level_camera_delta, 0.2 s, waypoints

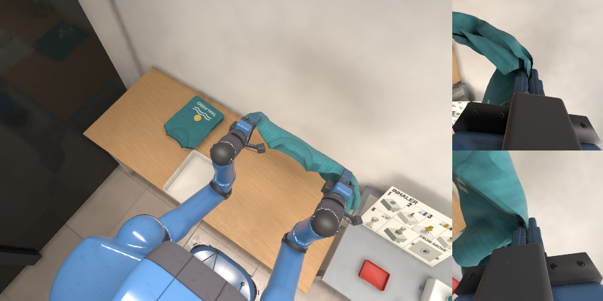R 396 840 297, 55 33 77, 22 -94 24, 7. L 106 823 503, 54 35 77, 20 -94 28, 7. Base. Camera 2388, 0 91 42, 100 0 0

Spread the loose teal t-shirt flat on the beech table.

R493539504509506508499 L509500501498502501499 B500500500
